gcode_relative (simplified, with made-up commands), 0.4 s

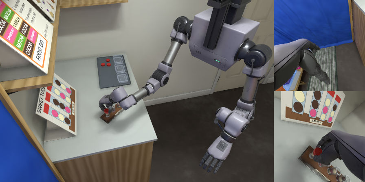R 604 -330 79, -1 -1 -100, 26 -97 1, 26, tips 16 26 124, 22 67 126, 5 67 125, -12 43 56, -28 40 51. L 457 312 154, 0 0 -100, -100 0 0, 96, tips 15 12 123, 26 -105 124, 5 -106 125, -16 -106 122, -40 -102 103. Base. Camera 1023 394 1040, -50 -52 -70, -72 69 0

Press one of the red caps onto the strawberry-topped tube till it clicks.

T1 G91 G1 X-0.7 Y-0.4 Z-4.7 A0.0 B0.0 C0.0 S10.9
